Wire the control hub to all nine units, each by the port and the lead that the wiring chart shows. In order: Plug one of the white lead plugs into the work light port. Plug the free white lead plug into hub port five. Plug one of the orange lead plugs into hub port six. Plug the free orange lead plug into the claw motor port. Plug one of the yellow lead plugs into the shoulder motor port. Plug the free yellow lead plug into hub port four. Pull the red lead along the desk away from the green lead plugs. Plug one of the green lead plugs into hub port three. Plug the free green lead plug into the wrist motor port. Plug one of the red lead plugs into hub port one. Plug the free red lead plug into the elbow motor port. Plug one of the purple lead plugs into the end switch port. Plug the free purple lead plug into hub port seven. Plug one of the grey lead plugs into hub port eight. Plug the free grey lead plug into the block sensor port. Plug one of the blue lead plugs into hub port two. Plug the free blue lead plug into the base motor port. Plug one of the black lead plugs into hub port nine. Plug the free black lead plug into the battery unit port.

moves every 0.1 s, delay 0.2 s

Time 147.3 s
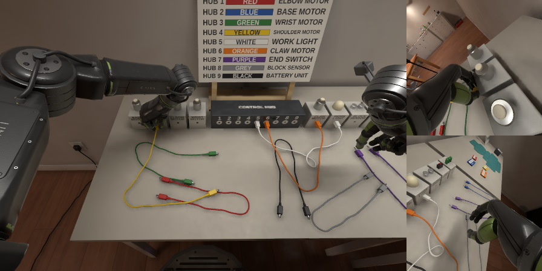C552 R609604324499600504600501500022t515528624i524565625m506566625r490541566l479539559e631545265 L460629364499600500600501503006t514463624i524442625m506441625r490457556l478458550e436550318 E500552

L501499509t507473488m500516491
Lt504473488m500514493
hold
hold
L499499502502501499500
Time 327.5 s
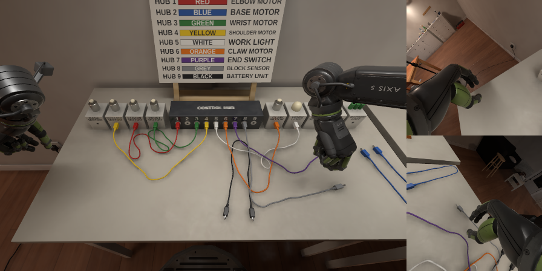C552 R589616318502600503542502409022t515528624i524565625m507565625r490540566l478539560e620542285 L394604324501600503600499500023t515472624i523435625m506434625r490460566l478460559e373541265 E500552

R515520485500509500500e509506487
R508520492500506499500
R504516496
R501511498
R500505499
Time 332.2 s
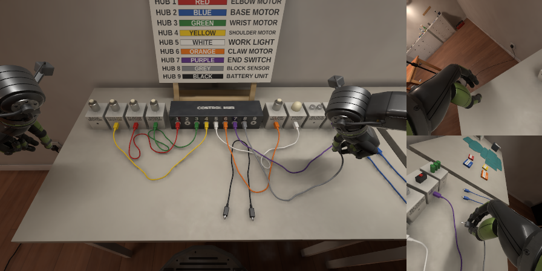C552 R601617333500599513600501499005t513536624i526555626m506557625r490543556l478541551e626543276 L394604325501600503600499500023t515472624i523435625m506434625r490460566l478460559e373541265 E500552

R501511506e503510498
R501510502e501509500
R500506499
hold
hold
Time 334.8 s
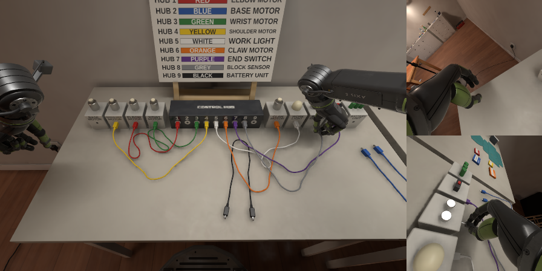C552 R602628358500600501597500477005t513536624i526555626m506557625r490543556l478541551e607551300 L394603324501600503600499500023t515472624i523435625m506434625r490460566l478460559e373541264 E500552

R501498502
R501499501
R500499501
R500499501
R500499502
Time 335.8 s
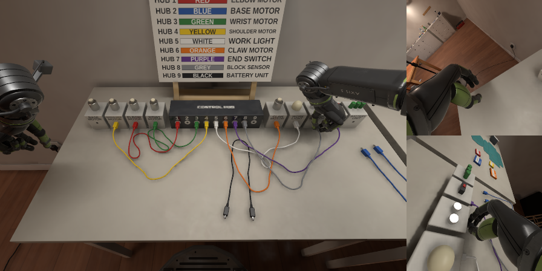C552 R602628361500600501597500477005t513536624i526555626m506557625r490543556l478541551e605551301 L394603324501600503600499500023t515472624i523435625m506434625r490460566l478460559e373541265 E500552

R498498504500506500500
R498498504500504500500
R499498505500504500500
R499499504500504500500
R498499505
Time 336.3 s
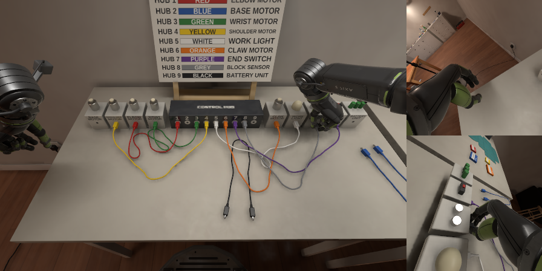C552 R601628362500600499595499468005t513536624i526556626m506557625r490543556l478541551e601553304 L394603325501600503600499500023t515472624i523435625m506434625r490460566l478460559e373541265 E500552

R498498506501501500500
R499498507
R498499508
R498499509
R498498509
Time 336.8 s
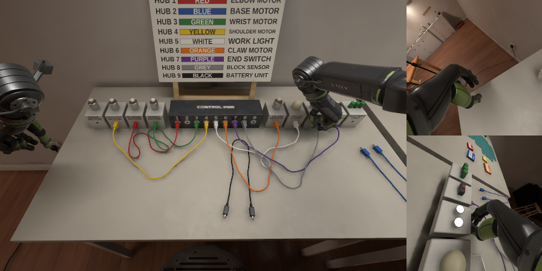C552 R601628363501600499594499465004t511538624i526556626m506558626r490543556l478541551e599554306 L394603325501600503600499500023t515472624i523435625m506434625r490460566l478460559e373541265 E500552

R498498509
R498498510
hold
R497499506
hold
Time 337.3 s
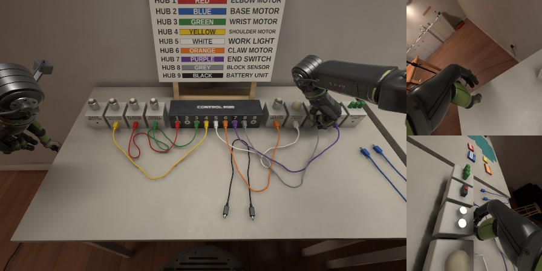C552 R601628365501600498594499465004t510538624i526556626m506559626r490543556l478541551e598554307 L394603325500600503600500500023t515472624i523435625m506434625r490460566l478460559e373541265 E500552

hold
R499499503502496501500
R500499499503492501500
R501499497502491500500
R502499497501492500500
R501499497501495500500
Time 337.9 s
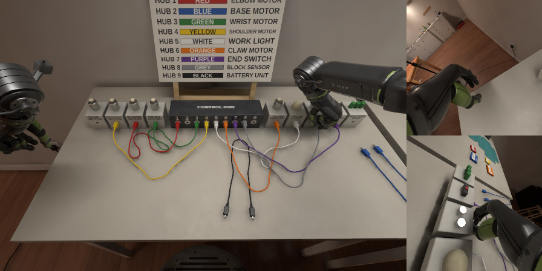C552 R602628363501600501596499473004t512538624i526556626m506558626r490543556l478541551e602552304 L394603325501600503600499500023t515472624i523435625m506434625r490460566l478460559e373541265 E500552

hold
R501499498500499500500
hold
hold
R501500499
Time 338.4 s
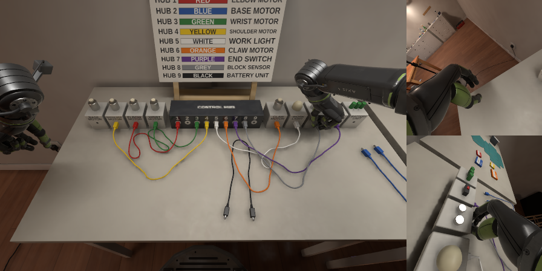C552 R602628363500600501597500478005t513537624i526556626m506557626r490543556l478541551e604552302 L394603324501600503600499500023t515472624i523435625m506434625r490460566l478460559e373541264 E500552

R501500500t504520492i496489496m499490495r500499502l500499501
Rt503504498i498500499m500500498r500499504l501499505
Rt502493500i498508499m500507499r500497507l501497506
R501499499t502492500i499511500m500508500r500498507l501499506
R501496500t502491501i499508500m500507501r500499505
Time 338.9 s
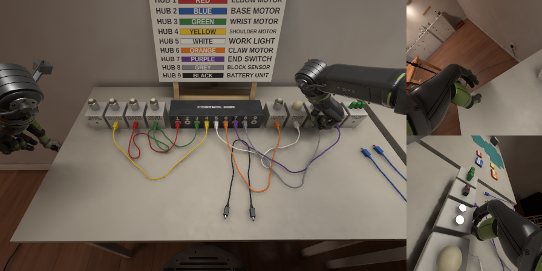C552 R602628363500600501597500478009t513535624i525559626m506560625r490541560l479539555e603552302 L394603324501600503600499500023t515472624i523435625m506434625r490460566l478460559e373541264 E500552

R500491500t501495500i499503500m500503500r500500502l500500503
R500486498t500499500i499499500r500500502
R500481495t500501500i500499500m500499500l500500501
R500477490
R501476480
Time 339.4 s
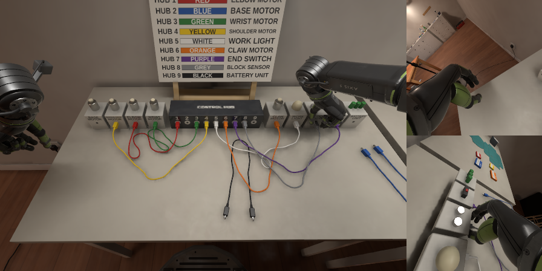C552 R602624363501600501597500478023t515527624i523566626m506566625r490540566l479539560e605549301 L394603324501600503600499500023t515472624i523435625m506434625r490460566l478460559e373541264 E500552

R501478472
R501483470e518487482
R500487471
R500490476
R501494482
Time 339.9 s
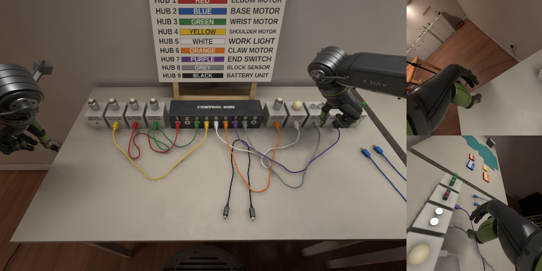C552 R602614351501600502598500478022t515528625i524565626m506565625r490540566l479539560e614543292 L394604324501600503600499500023t515472624i523435625m506434625r490460566l478460559e373541265 E500552

R501496490
R500498496
hold
hold
B496500500
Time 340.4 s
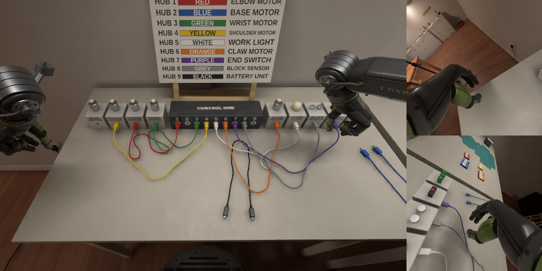C552 R602612344501600501597500478022t515528625i524565626m506565625r490540566l479539560e617543289 L394604324501600503600499500023t515472624i523435625m506434625r490460566l478460559e373541265 E500552

B484500500
B468500500
B456501500
B452501500
B456500500
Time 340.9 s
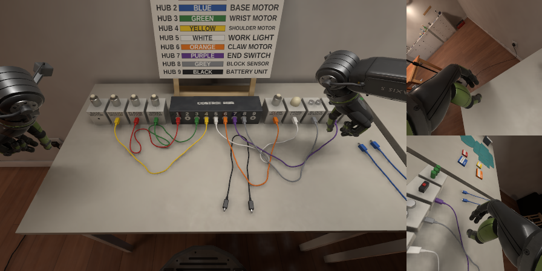C552 R602612343501600501597500478022t515528625i524565626m506565625r490540566l479539560e617542286 L394604323500600503600500500023t515472624i523435625m506434625r490460566l478460559e372542262 E500552

B468500500
B485500500
hold
hold
hold
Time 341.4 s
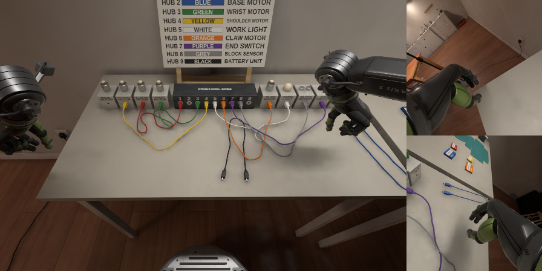C552 R602612345501600501597500478022t515528625i524565626m506565625r490540566l479539560e617543290 L394604325500600503600500500023t515472624i523435625m506434625r490460566l478460559e373541266 E500552

L500497495501500500500
hold
hold
hold
hold
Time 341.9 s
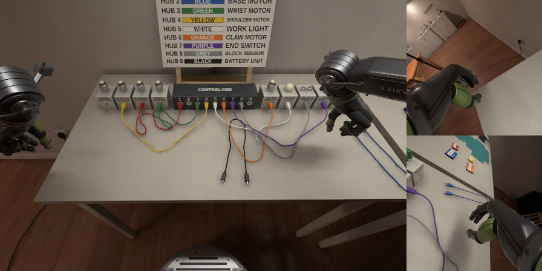C552 R602611345501600501597500478022t515528625i524565626m506565625r490540566l479539560e617543289 L394604325501600504600500500023t515472624i523435625m506434625r490460566l478460559e373542265 E500552

hold
R508499502
R516500505500499500500
R524501510501496500500
R530502513501492500500
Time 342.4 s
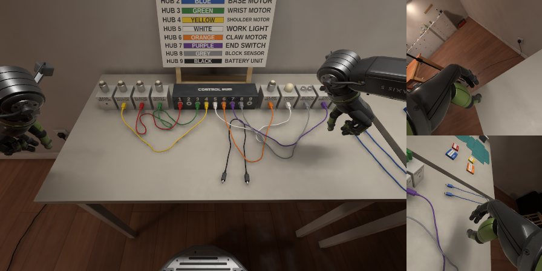C552 R607612347501600501598500479022t515528625i524565626m506565625r490540566l479539560e618543288 L394604324500600504600500500023t515472624i523435625m506434625r490460566l478460559e373541265 E500552

R538503517501487500500
R543504520501483500500
R544507520502482500500
R542510518502482500500
R535515515502485499500
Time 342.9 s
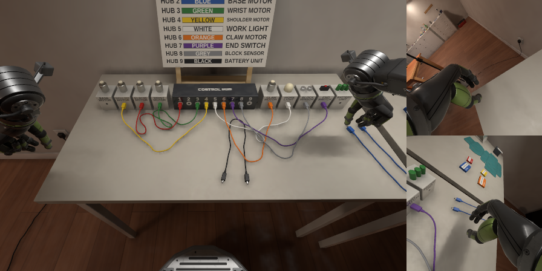C552 R626615356499600502600500503022t515528625i524565626m506565625r490540566l479539560e622545283 L394604324500600504600500500023t515472624i523435625m506434625r490460566l478460559e373541265 E500552

R527519512502488499500
R517520508501491500500
R509519504501495500500
R503515501
R500510500
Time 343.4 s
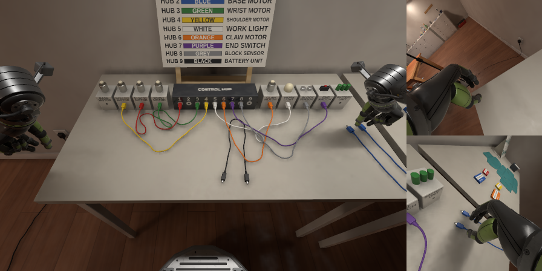C552 R639625362499600504597500523022t515528625i524565626m506565625r490540566l479539560e622550282 L394604324500600504600500500023t515472624i523435625m506434625r490460566l478460559e373541265 E500552

R499505500
hold
hold
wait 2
R499504501500499500500
R498509503
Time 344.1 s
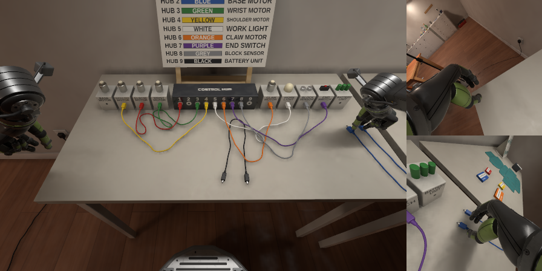C552 R639628362499600504597500524022t515528625i524565626m506565625r490540566l479539560e622552283 L394604324500600504600500500023t515472624i523435625m506434625r490460566l478460559e373541265 E500552

R498512504
R498513503
R499511501e495503508
R500508499
hold
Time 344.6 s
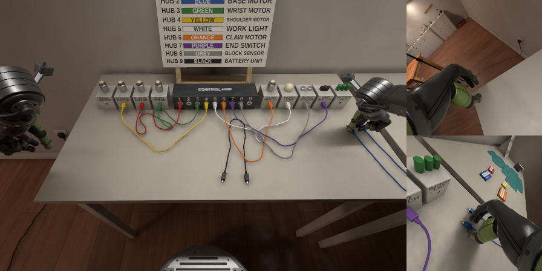C552 R638635364499600504597500524022t515528625i524565626m506565625r490540566l479539560e620554286 L394604324500600503600500500023t515472624i523435625m506434625r490460566l478460559e373541264 E500552

hold
R500499499
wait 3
R499500499
hold
hold
R500500499
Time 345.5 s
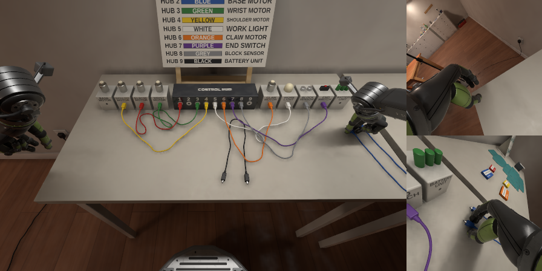C552 R638636364499600504597500524022t515529624i524565626m506565625r490540566l479539560e619555287 L394604324500600504600500500023t515472624i523435625m506434625r490460566l478460559e373541265 E500552

hold
Rt500505500i500494500m500495500
hold
Rt500505500i500494500m500495500
Rt500505500i500494500m500495500
Rt500505500i500494500m500495500
Rt500502500i500497500m500495500
R501501499t500507498i499496498m500498499
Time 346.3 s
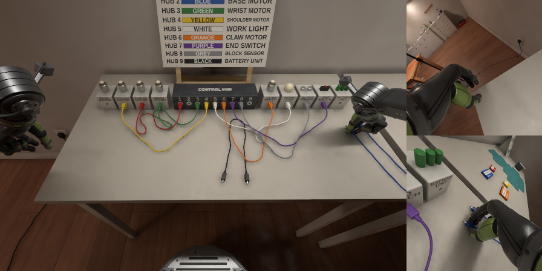C552 R638636364499600504597500524010t515533625i524558626m506558625r490540566l479539560e620555287 L394604324500600504600500500023t515472624i523435625m506434625r490460566l478460559e373541265 E500552

Rt502518494i498491497m500494497r500501498l500500498
Rt503528488i497487494m499490494r500500497l501500497
Rt504530487i497485494m499488493r500500497
Rm499487493r500500497l501501497
Ri496485494r500500497
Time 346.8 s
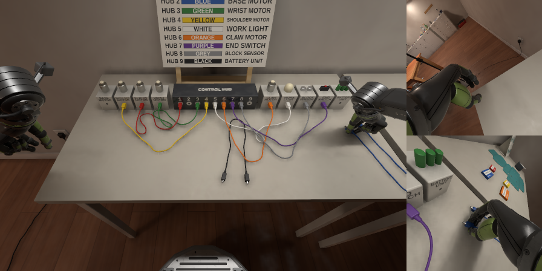C552 R638636364499600504597500524006t514535624i525556626m506556625r490540564l479539557e619555287 L394604324500600504600500500023t515472624i523435625m506434625r490460566l478460559e373541265 E500552

Rr500500497l500500498
Rt504529488i495485494r500500497l500500498
hold
Rr500501497l500501498
hold
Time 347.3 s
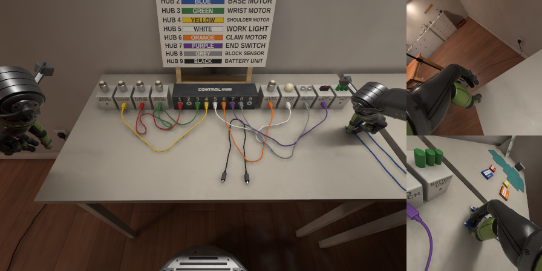C552 R638636364499600504597500524005t514535624i524556626m506556625r490540560l479540554e619555287 L394604324500600504600500500023t515472624i523435625m506434625r490460566l478460559e373541265 E500552

hold
Rt504529487i497483493r500501499l500501499
hold
R501500498
R501495497r499501499l500501499
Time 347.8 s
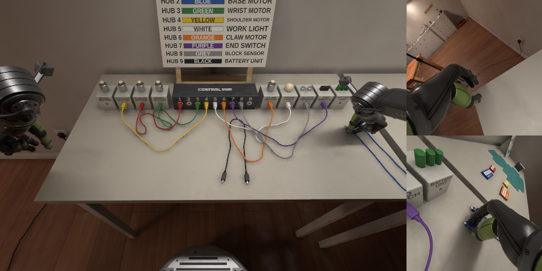C552 R638636364499600504597500524005t514535624i524556626m506556625r490542557l478541552e619555287 L394604324500600504600500500023t515472624i523435625m506434625r490460566l478460559e373541265 E500552

R502489496
R503481495
R504475493501501501500
R504470492503501501500
R505466490505502501500
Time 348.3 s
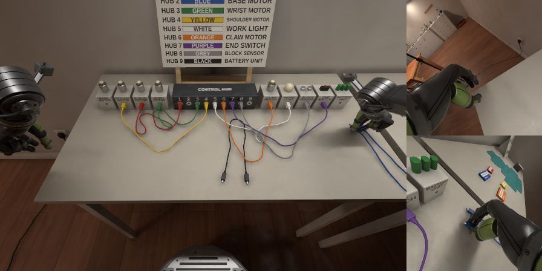C552 R639629362499600505597500524005t514536624i524556626m506556625r490542556l478542551e622552283 L394604324500600503600500500023t515472624i523435625m506434625r490460566l478460559e373541264 E500552

R507461489508502502500
R508457487509503502500
R507453486511504502500
R507451486512504503500
R507450487513504503500
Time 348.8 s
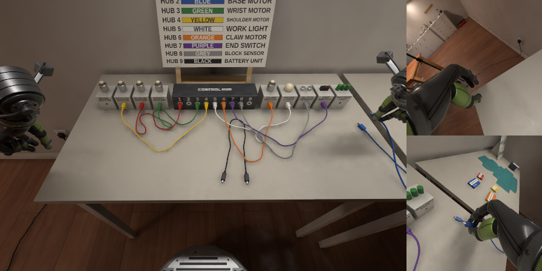C552 R643605356496597523598500518005t514536624i524556626m506556625r490542556l478542551e630547267 L394604324500600504600500500023t515472624i523435625m506434625r490460566l478460559e373541265 E500552

R506450487514504502500
R505450488515505502500
R505450489515505502500
R505450490516505502500
R504450491516505501500
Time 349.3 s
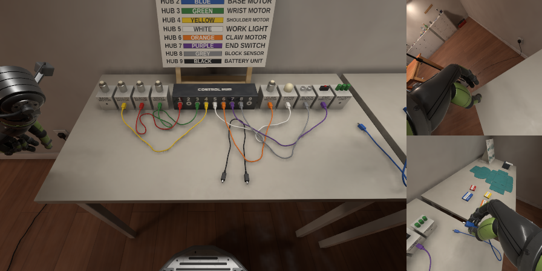C552 R646580351495588546599500510005t514536624i524556626m506556625r490542556l478542551e635549251 L394604325500600503600500500023t515472624i523435625m506434625r490460566l478460559e373541265 E500552

R503450491516505501500
R502450492516505501500
R502450492517505500500
R502450492517505500500
R503450492516504500500
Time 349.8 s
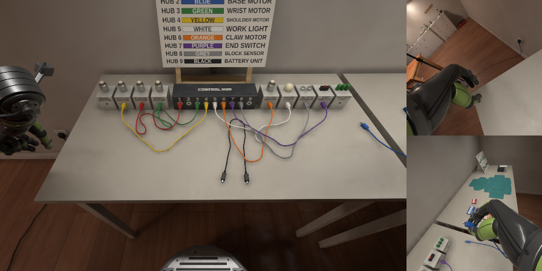C552 R649549348501567574600500500005t514536624i524556626m506556625r490542556l478542551e635550245 L394604325500600504600500500023t515472624i523435625m506434625r490460566l478460559e373541265 E500552

R503450492515504499500
R503450493515505499500
R502451493514505499500
R502450493513504499500
R502450493513504499500e498488507
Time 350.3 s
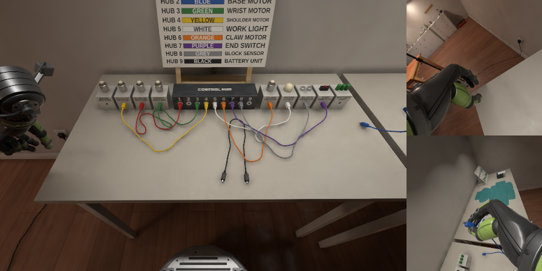C552 R651521344508544589600500491005t514536624i524556626m506556625r490542556l478542551e635548245 L394604325500600504600500500023t515472624i523435625m506434625r490460566l478460559e373541265 E500552

R502450494512504498500e497484506
R502451494510503498500
R502453494508502499500
R501456495505501499500
R501460496
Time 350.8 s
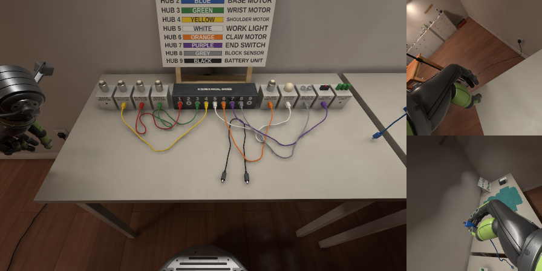C552 R652496342513528595599500486005t514536624i524556626m506556625r490542556l478542551e634539250 L394603325500600504600500500023t515472624i523435625m506434625r490460566l478460559e373541265 E500552

R501464497
R500468497
R500472498
R500476498
R500480498
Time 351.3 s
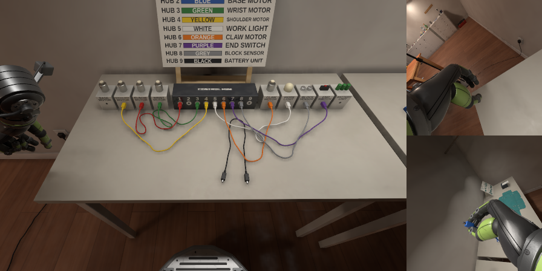C552 R653478340514526595599500486005t514536624i524556626m506556625r490542556l478542551e630528256 L394604325500600504600500500023t515472624i523435625m506434625r490460566l478460559e373541265 E500552

R499484499
R499488499
R499493499
hold
hold
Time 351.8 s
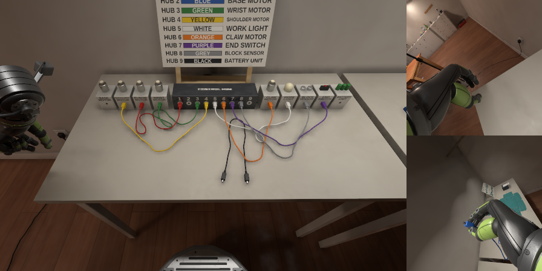C552 R653470340514526595599500486005t514536624i524556626m506556625r490542556l478542551e627523258 L394604325500600504600500500023t515472624i523435625m506434625r490460566l478460559e373541265 E500552

hold
hold
hold
hold
hold
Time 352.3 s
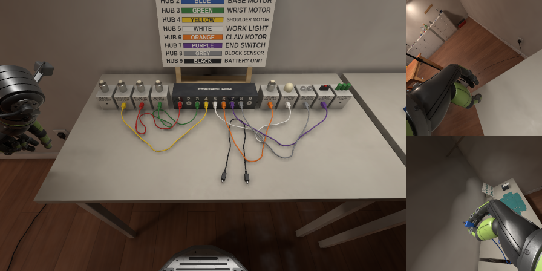C552 R653470340514526596599500486005t514536624i524556626m506556625r490542556l478542551e627523258 L394604325500600504600500500023t515472624i523435625m506434625r490460566l478460559e373541265 E500552

hold
hold
hold
hold
hold
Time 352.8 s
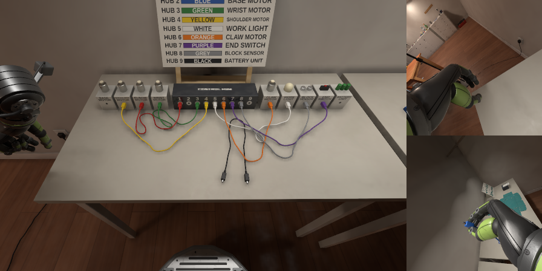C552 R653471340514526596599500486005t514536624i524556626m506556625r490542556l478542551e627523258 L394604325500600504600500500023t515472624i523435625m506434625r490460566l478460559e373541265 E500552

hold
hold
hold
hold
hold
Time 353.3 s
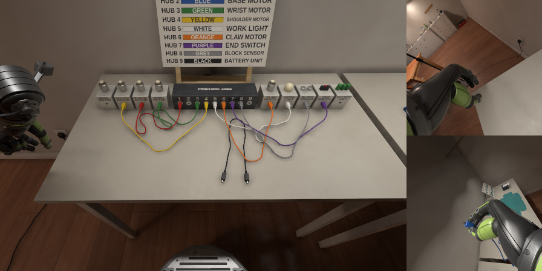C552 R653471340514526596599500486005t514536624i524556626m506556625r490542556l478542551e627523258 L394604325500600504600500500023t515472624i523435625m506434625r490460566l478460559e373541265 E500552

hold
hold
hold
hold
hold
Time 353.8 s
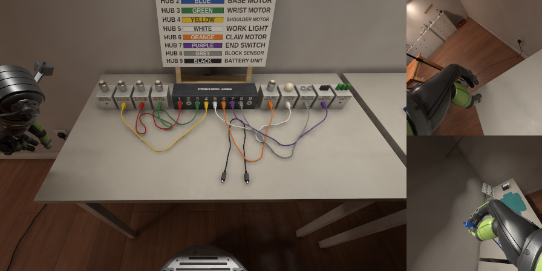C552 R653471340514526596599500486005t514536624i524556626m506556625r490542556l478542551e627523258 L394604325500600504600500500023t515472624i523435625m506434625r490460566l478460559e373541265 E500552

hold
hold
hold
hold
hold
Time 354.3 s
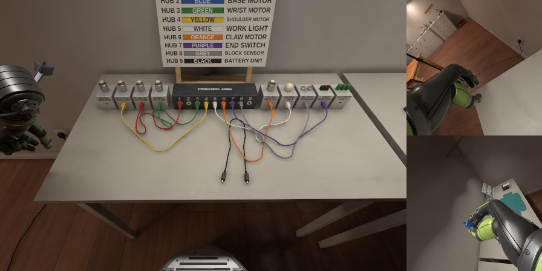C552 R653471340514526596599500486005t514536624i524556626m506556625r490542556l478542551e627523258 L394604325500600504600500500023t515472624i523435625m506434625r490460566l478460559e373541265 E500552

hold
B500504500
B502512500
B504522500
B506532500
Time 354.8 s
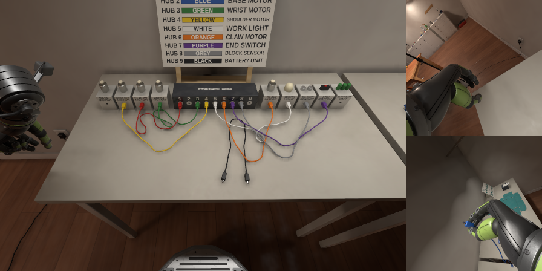C552 R653471340514526596599500486005t514536624i524556626m506556625r490542556l478542551e626523258 L394603325500600504600500500023t515472624i523435625m506434625r490460566l478460559e371541265 E500552

B507542500
R495497500 B508549499
R498498499500501500500 B509554499
B510558500
B510561500
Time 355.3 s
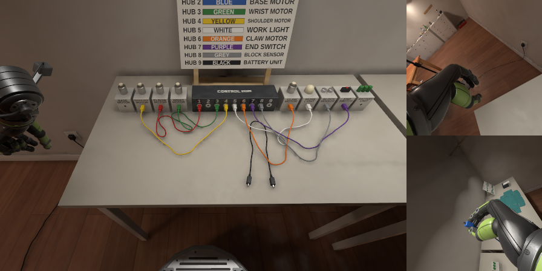C552 R653470340514526596599500485005t514536624i524556626m506556625r490542556l478542551e627523258 L394604325500600504600500500023t515472624i523435625m506434625r490460566l478460559e372542265 E500552

B510561499
B510559499
B509556500
B509550500
B508543499
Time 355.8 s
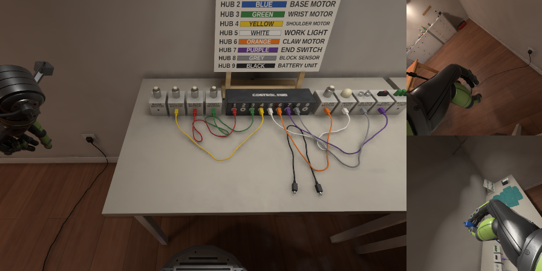C552 R653470340515526595599500485005t514536624i524556626m506556625r490542556l478542551e631523258 L395604325501600503600499500023t515472624i523435625m506434625r490460566l478460559e376541264 E500552

B506535499
B504525500
B502515500
hold
hold
